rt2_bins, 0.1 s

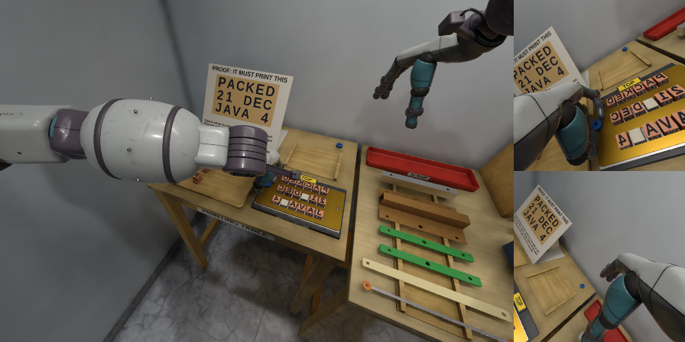R 685 -369 254, 0 0 -100, 100 0 0, 119, tips 21 -14 152, 30 130 154, 6 130 154. L 630 -52 30, 0 0 -100, -95 30 0, 5, tips 11 -38 134, 40 -74 136, 8 -55 90. Base. Head -3 46. Camera 243 -4 494, 70 -3 -72, -5 -100 0

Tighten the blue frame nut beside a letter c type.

0 128 128 128 128 128 128 0 128 128 128 128 128 128 128 128 128 128 128 128 128 128 128 231 132 129 129 124 126 129 128 128 128 128 128 128 128 128
